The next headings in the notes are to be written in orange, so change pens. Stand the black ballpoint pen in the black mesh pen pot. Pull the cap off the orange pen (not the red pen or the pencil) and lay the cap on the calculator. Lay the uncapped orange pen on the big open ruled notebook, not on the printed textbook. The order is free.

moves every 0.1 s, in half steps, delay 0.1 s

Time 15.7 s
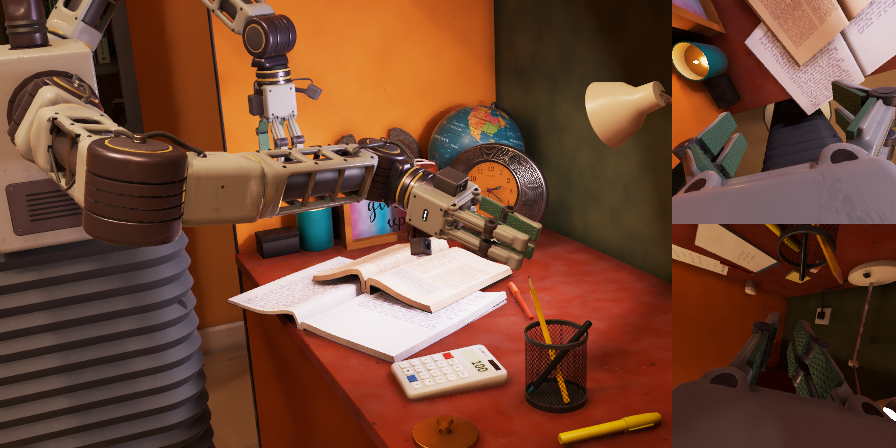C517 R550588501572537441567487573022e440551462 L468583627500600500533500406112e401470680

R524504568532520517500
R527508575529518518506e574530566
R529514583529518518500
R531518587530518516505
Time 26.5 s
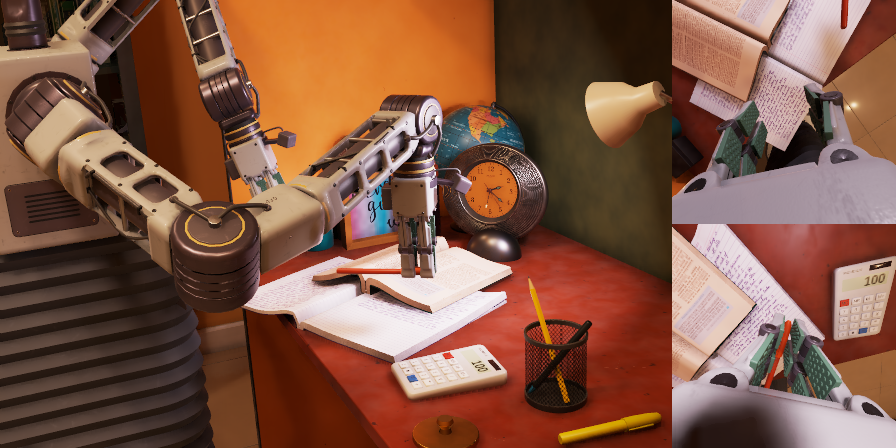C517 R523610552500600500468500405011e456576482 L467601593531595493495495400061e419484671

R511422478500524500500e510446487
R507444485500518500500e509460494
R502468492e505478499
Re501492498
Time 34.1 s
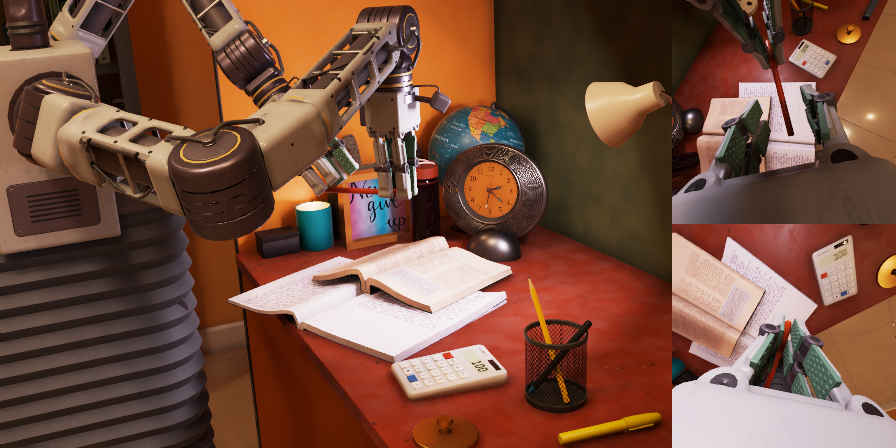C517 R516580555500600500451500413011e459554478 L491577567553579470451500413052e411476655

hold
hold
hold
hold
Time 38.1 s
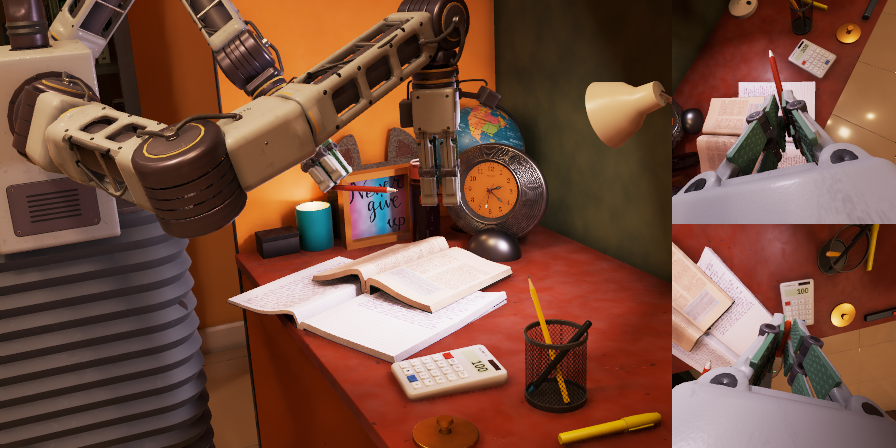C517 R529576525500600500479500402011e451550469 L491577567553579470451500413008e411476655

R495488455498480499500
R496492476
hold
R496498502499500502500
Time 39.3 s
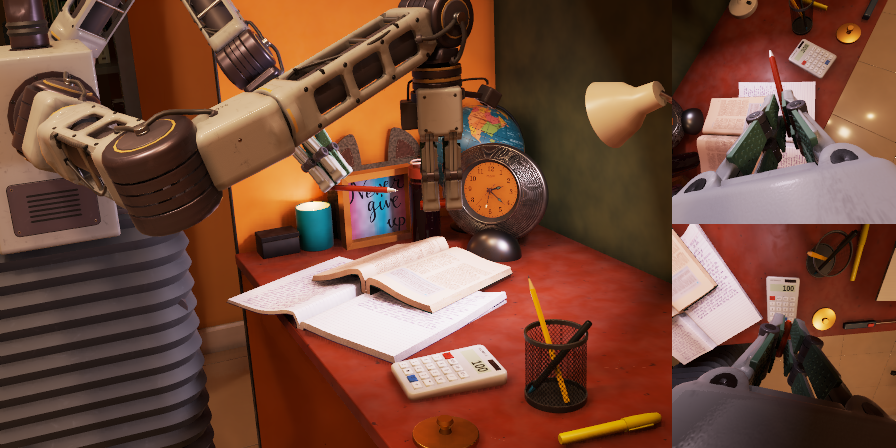C517 R528574515500600500493500400011e446548465 L491577567553579470451500413008e411476655

hold
R497498501 L497498501
R496504502e502506501 L497506501e505514496
R496516502e502518501 L497516501e504526498
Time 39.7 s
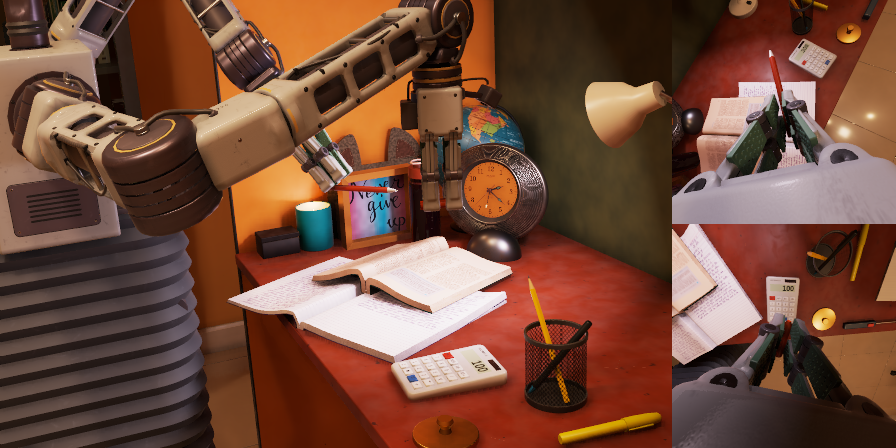C517 R528574514500600500493500400011e446548465 L491577567553579470451500413008e411476655

R497526501e502532501 L497528501e505538499
R499536502e503542502 L499536502e507544500
R499544502e502544501 L498546503e507548497
R498550503e500546500 L496550502e506550494
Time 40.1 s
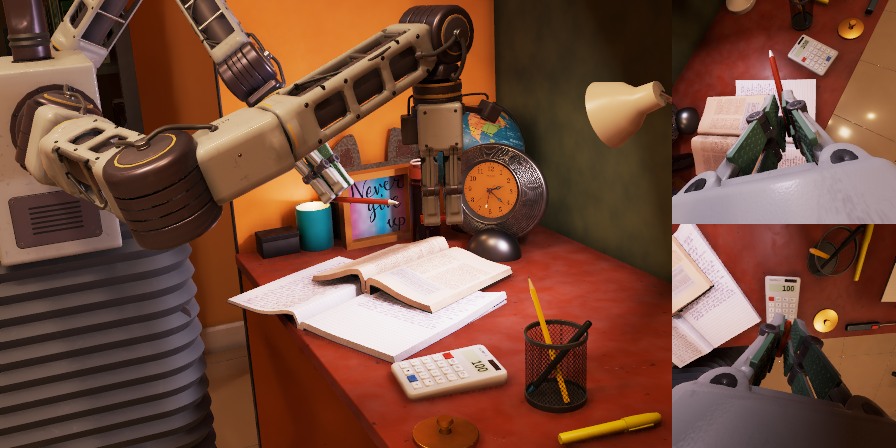C517 R528580514500600500493500400011e445553465 L491583567553579470451500413008e411482655

R497546501e500546500 L497548501e506550494
R496540500e502546501 L497540501e505548499
R497538501e503546502 L497538501e506548501
R496538502e503546502 L496540502e506548501
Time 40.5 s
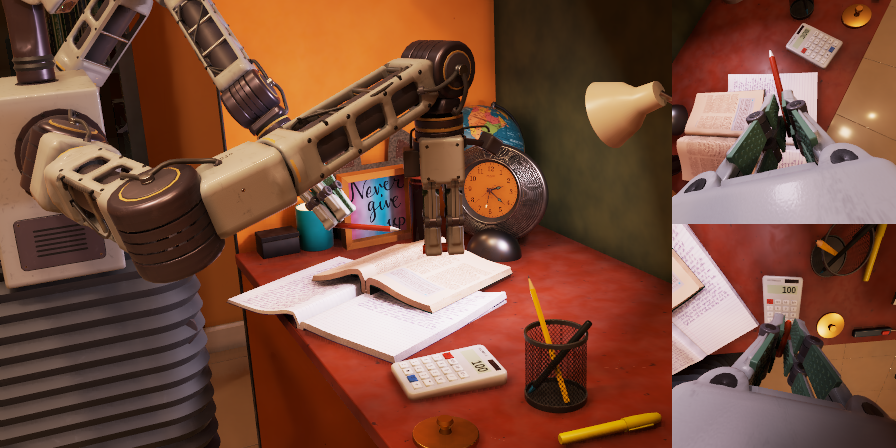C517 R528591514500600500493500400011e445562465 L491594567553579470451500413008e411491654

R496538502e503546502 L496538502e506548501
R497538501e502546501 L497540501e507548500
R497538501e503544502 L497538501e507548500
R499540502e503544502 L497540501e505548499
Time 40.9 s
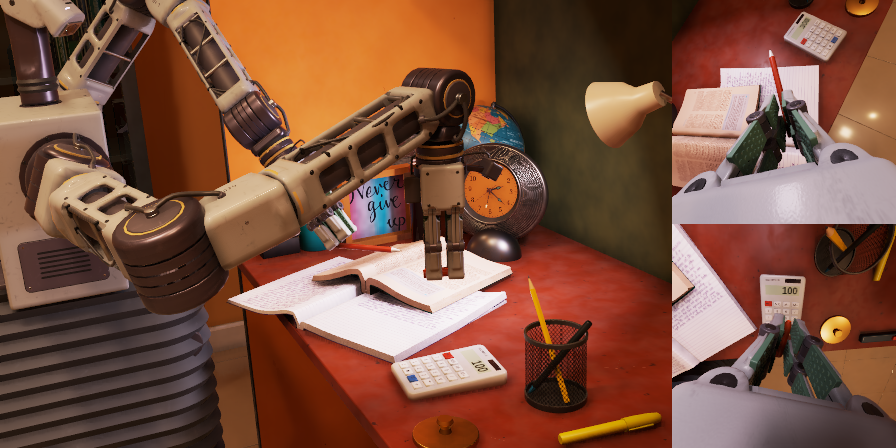C517 R528600514500600500493500400011e445571465 L491603567553579470451500413008e412500654

R499538502e503544502 L497538501e504548500
R497538501e503546502 L497540501e506550501
R497538501e502548501 L497540501e506550501
R497540501e502548501 L498540503e504550500
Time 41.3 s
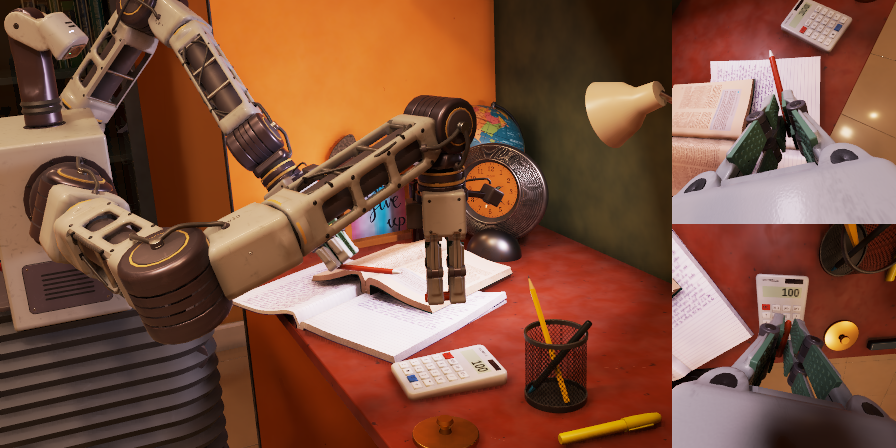C517 R528609514500600500493500400011e445580465 L491612567553579470451500413008e412509654

R497542501e503548502 L498542503e504550500
R497542501e502548501 L497542501e507550500
R498540503e502546501 L497542501e507548500
R498538503e502544501 L497540501e505546499
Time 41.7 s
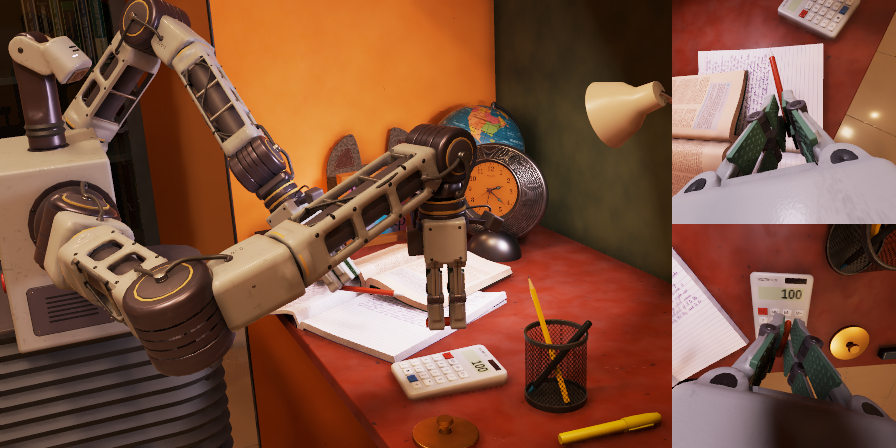C517 R528619514500600500493500400011e445590465 L491621567553579470451500413008e412519654

R497538501e502544501 L497540501e505546499
R497536501e502542501 L497536501e504546500
R497528501e503542502 L497528501e503546507
R499518502e505538503 L497518501e504538509
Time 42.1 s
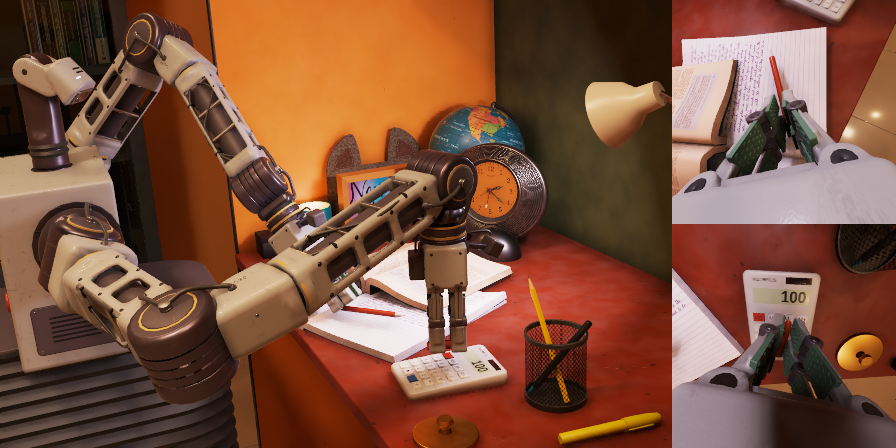C517 R528627515500600500493500400011e445598465 L491630567553579470451500413008e412527654

R499508502e505522503 L499508502e504524505
Re502506501 Le507510500
hold
R497498501
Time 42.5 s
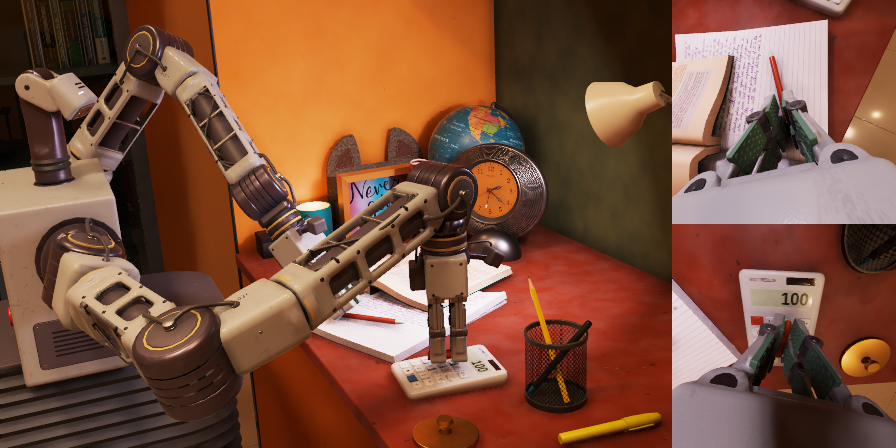C517 R528630515500600500493500400011e446603465 L491632567553579470451500413008e411532655

hold
L499504502500500500515
R499502502 L499504502500500500514
R499510502
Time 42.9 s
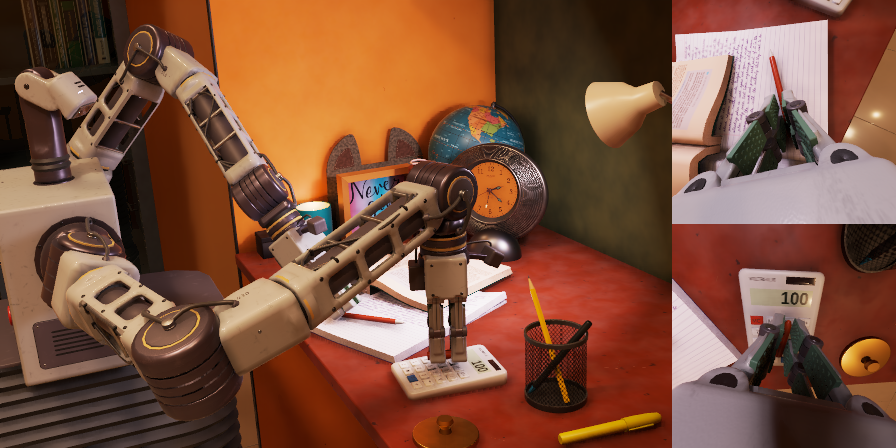C517 R528630515500600500493500400011e446603465 L491632567553579470451500413009e411532655

R497514501
R497512501
R497510501
R499508502
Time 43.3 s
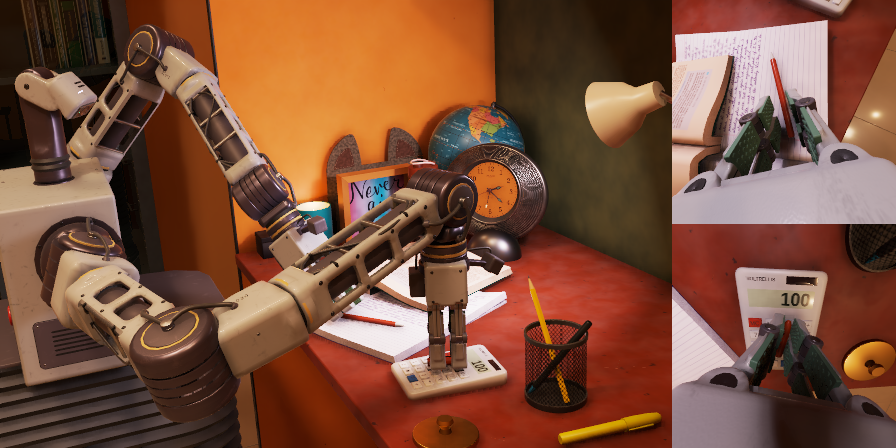C517 R528633515500600500493500400011e445603465 L491632567553579470451500413021e412532656

R499504502
hold
hold
R498496499
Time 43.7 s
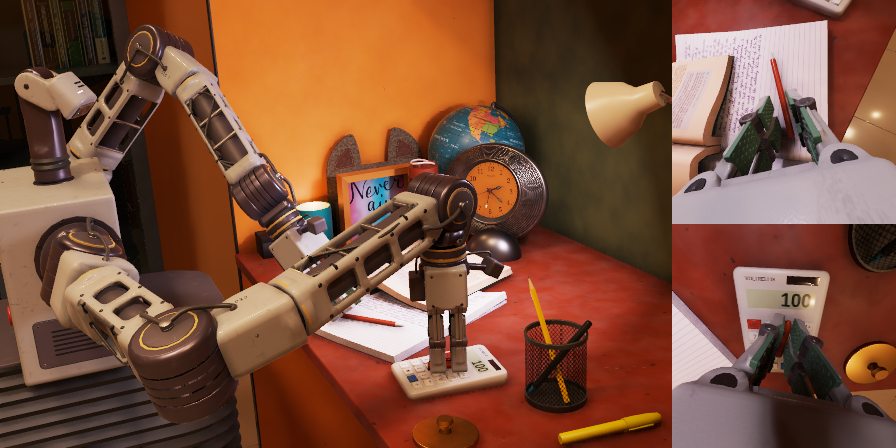C517 R528634515500600500493500400011e445603465 L491632567553579470451500413021e412532655

R498492499500500500515
R499492502500500500507
hold
hold
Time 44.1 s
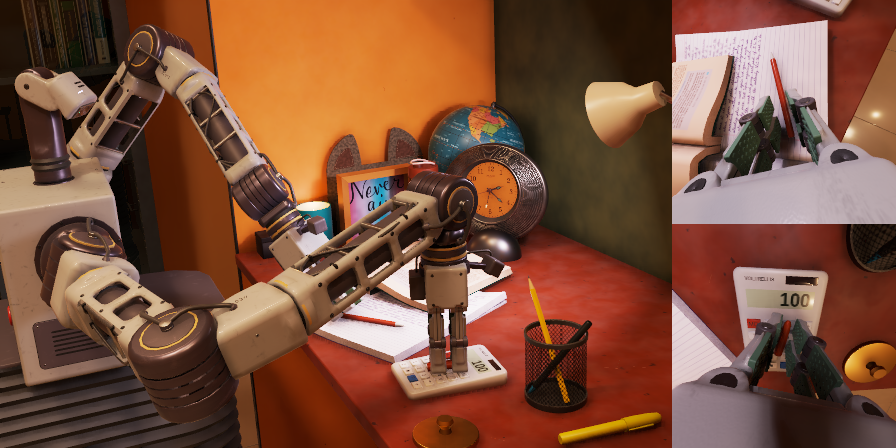C517 R528633514500600500493500400023e445603465 L491632567553579470451500413021e412532656

R497496501500500500517
R497488501
R497482501
R499486502
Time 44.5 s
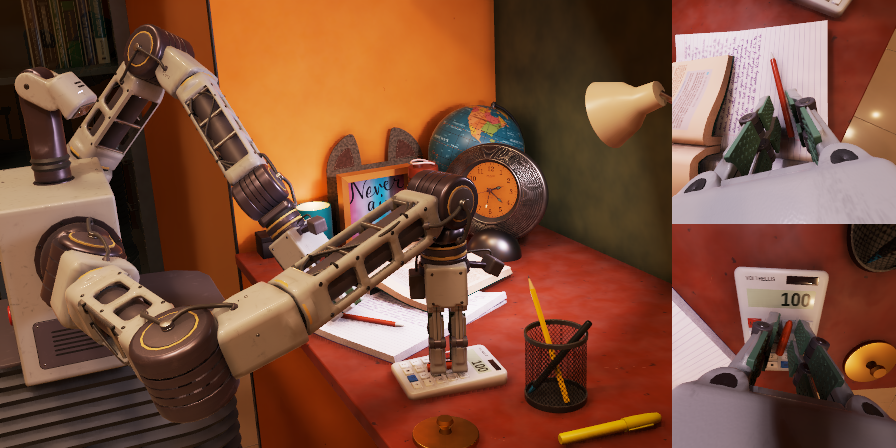C517 R528633515500600500493500400029e445603465 L491632567553579470451500413021e412532656

hold
hold
hold
hold
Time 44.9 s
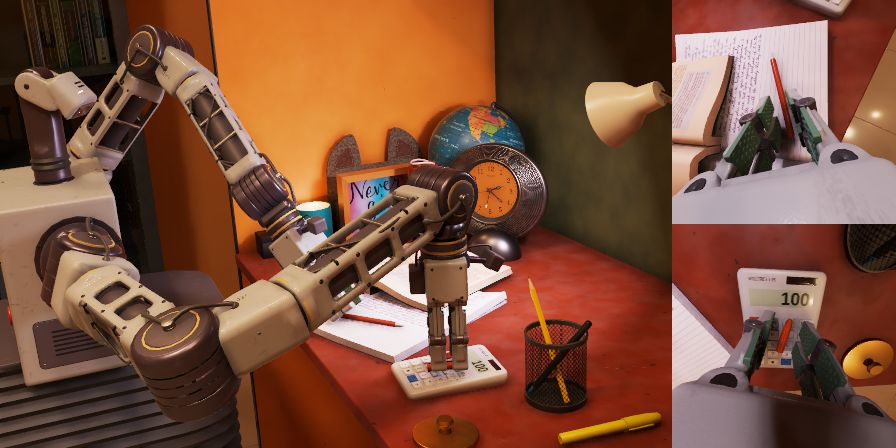C517 R528631515500600500493500400035e445603465 L491632567553579470451500413021e412532656

hold
hold
hold
hold
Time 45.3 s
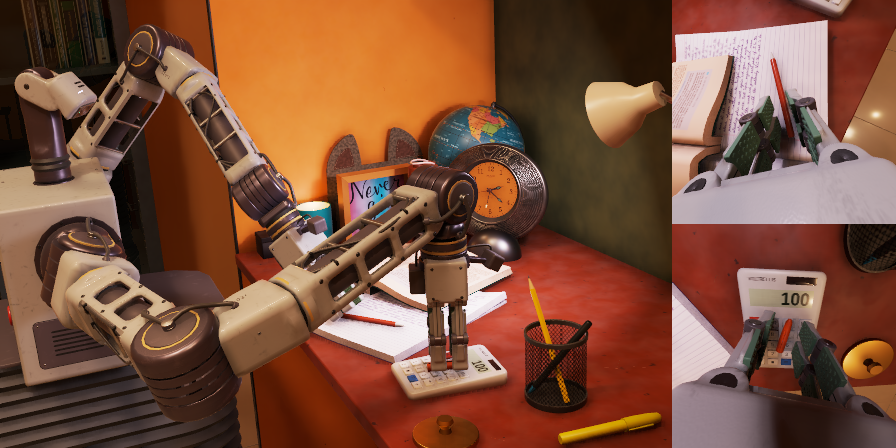C517 R528631515500600500493500400035e445603465 L491632567553579470451500413021e412532656

hold
R499494502 L499502502
R499484502e502490501 L499490502e503490495
R499468502e502472501 L499474502e504474493
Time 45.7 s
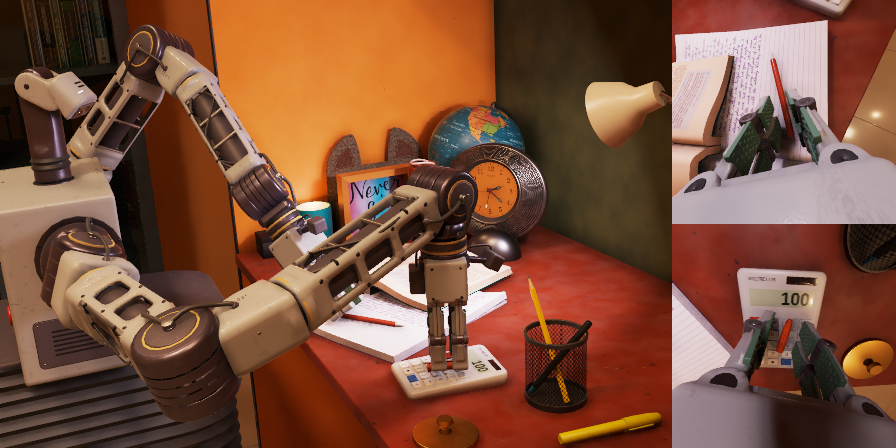C517 R528631515499600500493500400035e445603465 L491632567553579470451500413021e412532656

R497452501e502458501 L497454501e504460498
R497442501e503456502 L495444501e504458505
R497444501e505458503 L496446502e506460506
R499448502e503458502 L499450502e507462504
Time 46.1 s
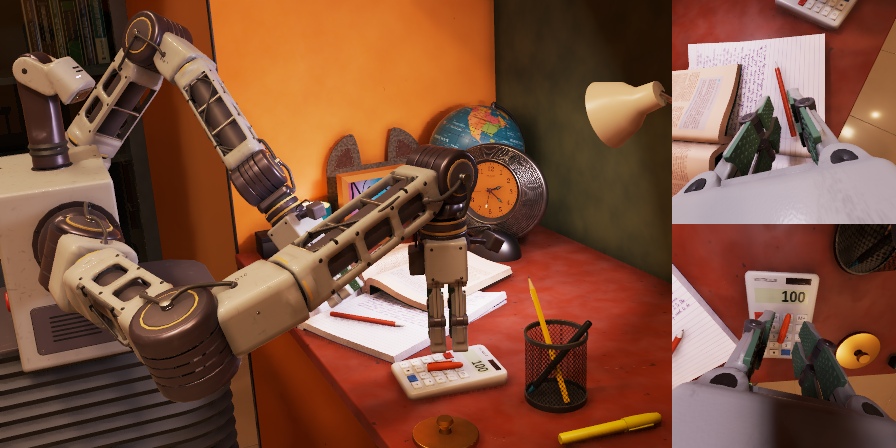C517 R528623515500600500493500400035e446596465 L491624567553579470451500413022e411524656

R497454501e502458501 L499454502e507462500
R497456501e502458501 L497454501e505460499
R497454501e502458501 L497454501e504460498
R497452501e503460502 L497454501e505462499
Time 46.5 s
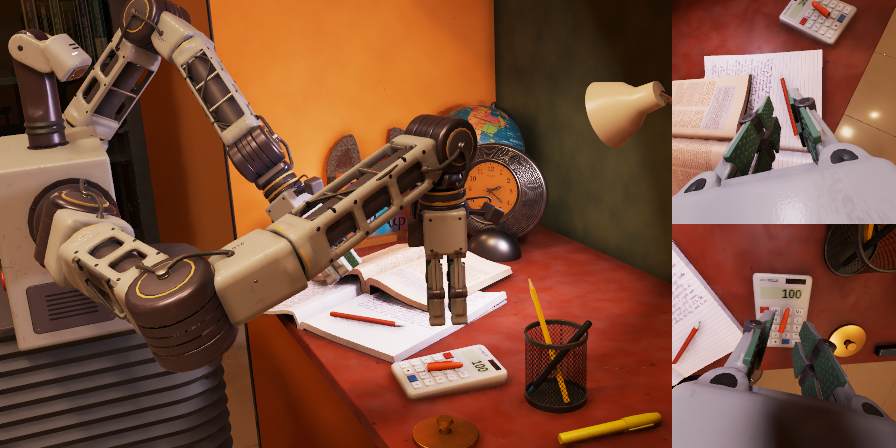C517 R528613515499600500493500400035e446586465 L491615567553579470451500413022e411515656

R497454501e502460501 L497456501e505462499
R499456502e502458501 L497456501e505462499
R499462502e500460500 L497462501e506464494
R497472501e498466499 L497474501e506468490
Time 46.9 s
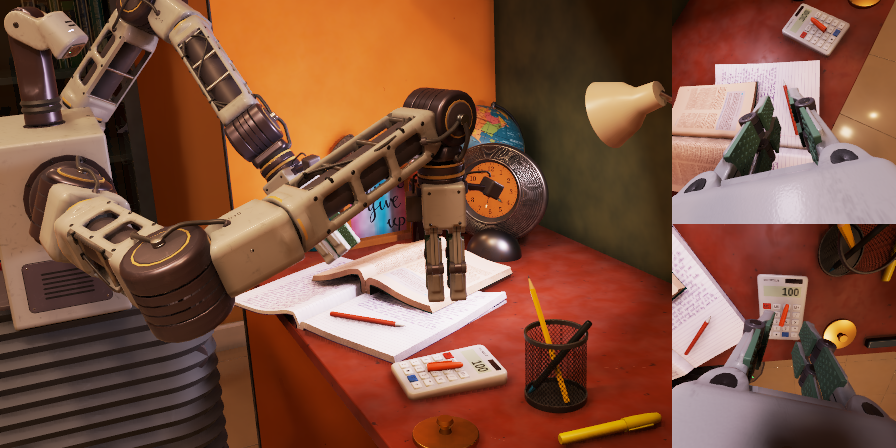C517 R528604515499600500493500400035e446577465 L491606567553579470451500413022e411506656

Le507486493
hold
hold
hold
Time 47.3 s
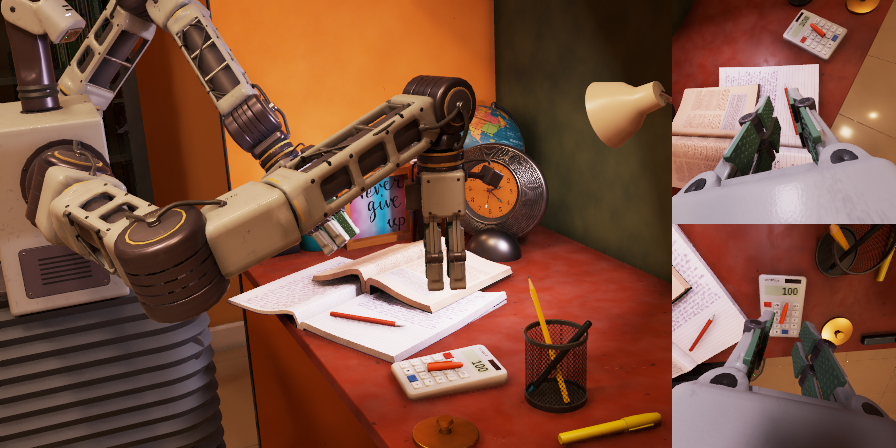C517 R528602514500600500493500400035e445573465 L491603567553579470451500413022e411502655

hold
hold
hold
hold
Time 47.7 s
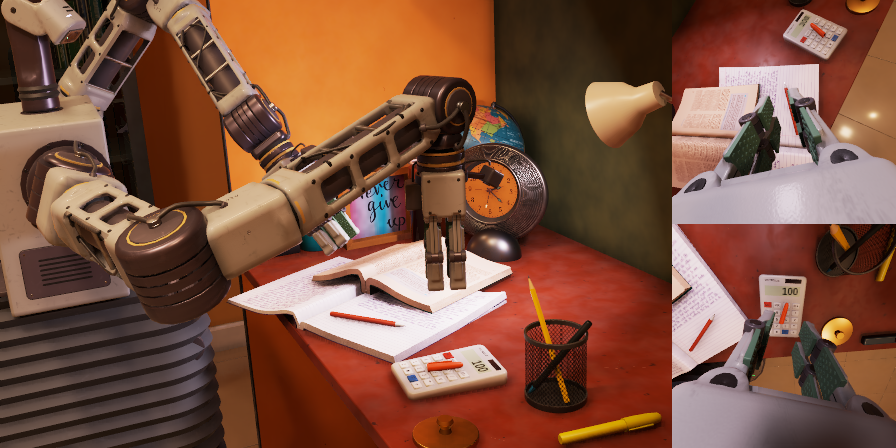C517 R528601515500600500493500400035e445573465 L491603567553579470451500413022e411502655

hold
hold
hold
hold
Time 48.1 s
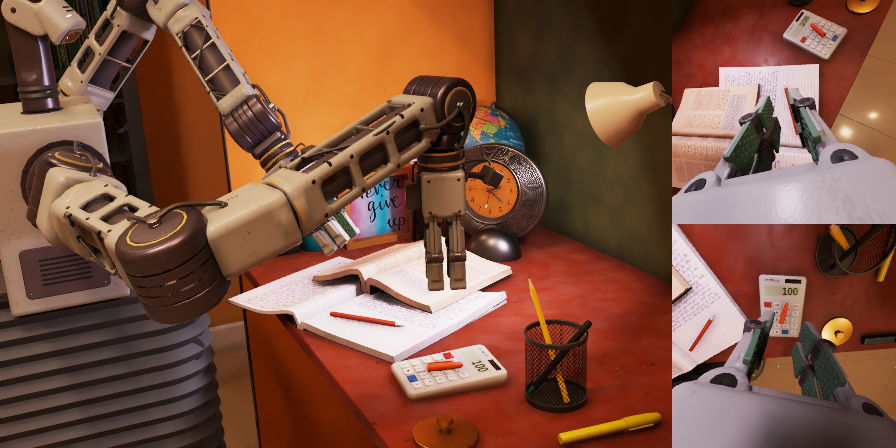C517 R528601515500600500493500400035e445573465 L491603567553579470451500413022e411502655

hold
hold
hold
hold
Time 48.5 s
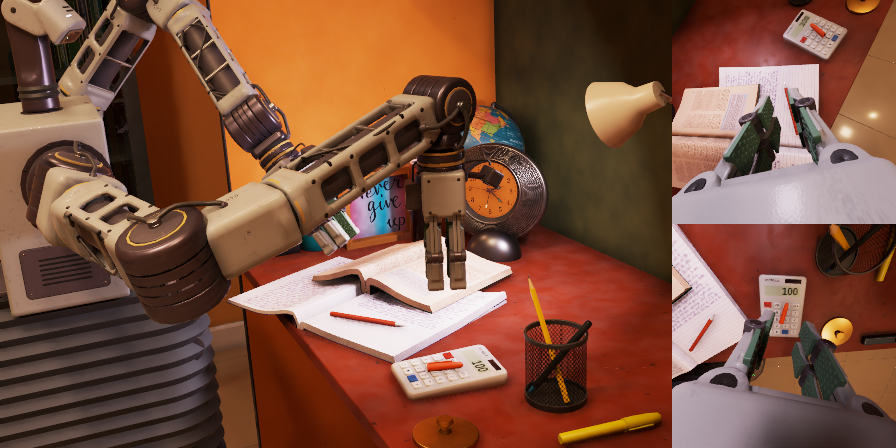C517 R528601515500600500493500400035e445573465 L491603567553579470451500413022e411502655

hold
hold
hold
hold
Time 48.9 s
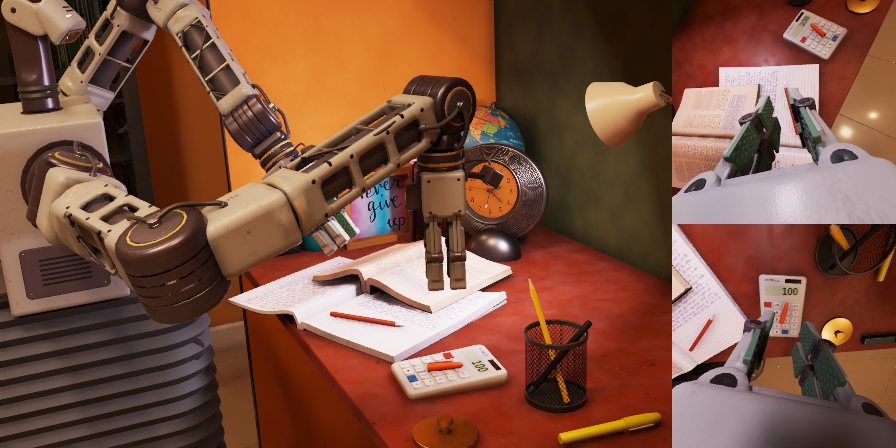C517 R528601515500600500493500400035e445573465 L491603567553579470451500413022e411502655

done
